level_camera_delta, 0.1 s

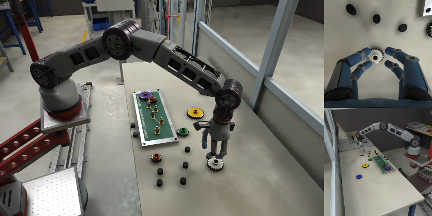R 184 621 556, -9 100 -1, -12 0 99, 32, tips 19 -24 146, 18 24 146, -18 24 147, -18 -24 147. Base. Camera 1548, 0 60 80, 100 0 0

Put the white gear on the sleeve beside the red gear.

R507519489499500501500t500499500i500500500m500499499r500501499 B500500500
